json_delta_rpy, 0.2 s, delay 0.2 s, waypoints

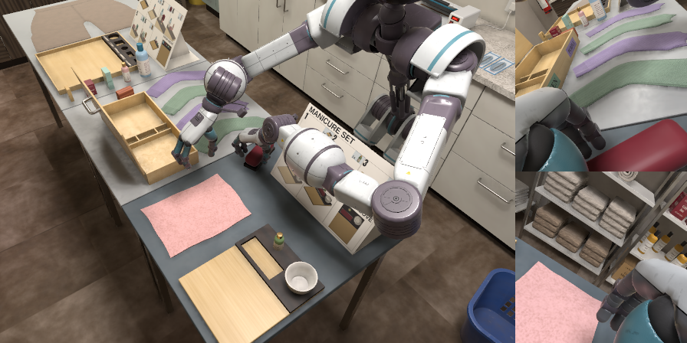R 732 -128 175, 0 0 -100, 100 0 0, 66, tips 21 15 153, 30 101 155, 6 101 155. L 503 -144 48, -9 -4 -100, -39 92 0, 69, tips 22 -14 153, 30 -103 155, 5 -103 155. Base. Camera 1104 684 1064, -41 -54 -73, -82 57 3

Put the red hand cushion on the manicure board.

{"right": {"position": {"x": 0.0, "y": 0.0, "z": -0.4}, "grip": 0.56, "thumb": {"thumb_x": 0.0, "thumb_y": -0.2, "thumb_z": 0.0}, "index": {"index_x": 0.1, "index_y": 0.7, "index_z": 0.0}, "middle": {"middle_x": 0.0, "middle_y": 0.7, "middle_z": 0.0}}, "left": {"position": {"x": -0.5, "y": -0.6, "z": -1.4}, "rotation": {"roll": -0.1, "pitch": -0.1, "yaw": 0.0}, "grip": 0.54, "thumb": {"thumb_x": 0.0, "thumb_y": -3.0, "thumb_z": 0.0}, "index": {"index_x": 0.0, "index_y": 3.0, "index_z": 0.0}, "middle": {"middle_x": 0.0, "middle_y": 4.0, "middle_z": 0.0}}, "base": {"forward": -0.7, "left": -0.2, "turn_left": 0.0}}
